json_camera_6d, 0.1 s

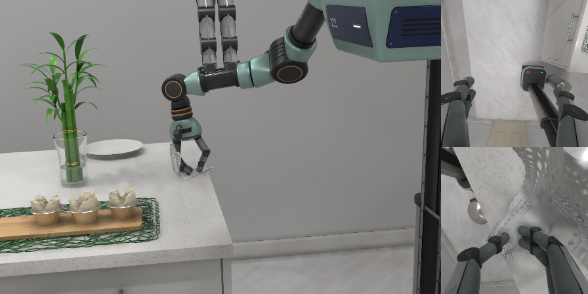R -77 60 1721, 19 96 22, -97 14 22, 13, tips 0 -17 145, 12 13 146, -12 14 146. L -9 -116 734, 4 97 25, -12 -25 96, 126, tips 0 75 145, 12 -74 147, -12 -74 147. Camera 1415, -4 -97 -25
{"right": {"position": [-0.077, 0.060, 1.721], "rotation": [-0.178, 0.255, -0.950, -0.966, 0.141, 0.219], "gripper": 0.013, "thumb": [0.000, -0.017, 0.145], "index": [0.012, 0.013, 0.146], "middle": [-0.012, 0.014, 0.146]}, "left": {"position": [-0.009, -0.116, 0.734], "rotation": [-0.992, 0.069, -0.103, -0.117, -0.246, 0.962], "gripper": 0.126, "thumb": [0.000, 0.075, 0.145], "index": [0.012, -0.074, 0.147], "middle": [-0.012, -0.074, 0.147]}}

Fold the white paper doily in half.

{"right": {"position": [-0.067, 0.061, 1.723], "rotation": [-0.092, 0.248, -0.965, -0.986, 0.111, 0.122], "gripper": 0.035, "thumb": [0.000, -0.028, 0.145], "index": [0.012, 0.029, 0.147], "middle": [-0.012, 0.030, 0.147]}, "left": {"position": [-0.009, -0.116, 0.734], "rotation": [-0.992, 0.069, -0.103, -0.117, -0.245, 0.963], "gripper": 0.126, "thumb": [0.000, 0.075, 0.145], "index": [0.012, -0.074, 0.147], "middle": [-0.012, -0.074, 0.147]}}
